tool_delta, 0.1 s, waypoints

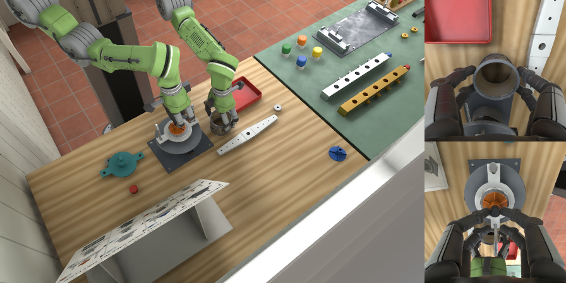R -103 755 546, 7 100 5, -58 0 81, 16, tips 19 -16 147, 18 16 147, -18 16 146, -18 -16 147. L 26 851 612, 0 100 0, 58 0 -81, 70, tips 19 45 147, 18 -41 146, -18 -40 146, -18 44 147. Base. Camera 901, 0 85 52, 100 0 0

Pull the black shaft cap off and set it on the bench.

R500501500500500500484t500509496i500487494m500487494r500513494 L500500498500500500506t500505500i500495500m500495500r500504500 B500499500
